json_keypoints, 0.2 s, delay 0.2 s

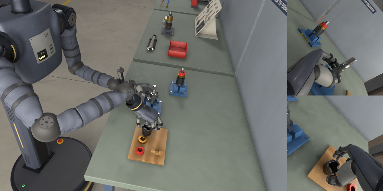R 618 -15 51, 0 0 -100, 96 28 0, 58, tips 15 10 124, 24 83 125, 6 83 125, -10 40 66, -21 39 60. L 583 169 77, 83 -56 -4, -56 -83 1, 24, tips 14 -27 124, 23 -66 125, 6 -66 125, -10 -43 56, -22 -42 51. Base. Camera 774 -728 797, -20 76 -62, 94 32 8
{"right": {"points": [617.6, -14.5, 170.7, 580.3, -25.7, 50.8, 654.8, -4.1, 50.7], "thumb": [15.1, 10.3, 124.5], "index": [23.9, 83.1, 125.4], "middle": [6.0, 82.8, 125.5], "ring": [-9.9, 40.3, 66.2], "little": [-21.2, 39.2, 59.8]}, "left": {"points": [483.7, 236.6, 81.0, 570.6, 151.0, 76.7, 595.4, 187.6, 76.4], "thumb": [14.4, -26.6, 124.0], "index": [23.2, -65.6, 125.4], "middle": [6.0, -66.0, 125.5], "ring": [-10.2, -42.7, 55.7], "little": [-21.9, -41.9, 51.2]}, "base": [0.0, 0.0, 0.000]}

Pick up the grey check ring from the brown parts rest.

{"right": {"points": [617.6, -14.4, 163.3, 596.2, -20.6, 43.3, 639.4, -8.2, 43.4], "thumb": [15.1, 17.8, 124.6], "index": [23.9, 71.1, 125.4], "middle": [6.0, 71.2, 125.6], "ring": [-9.9, 40.3, 65.9], "little": [-21.3, 38.8, 59.3]}, "left": {"points": [480.2, 239.0, 80.2, 562.1, 146.1, 76.1, 596.9, 197.6, 75.6], "thumb": [14.4, -18.0, 124.0], "index": [23.2, -75.0, 125.4], "middle": [6.0, -75.4, 125.5], "ring": [-10.1, -40.0, 64.1], "little": [-21.6, -39.3, 56.9]}}
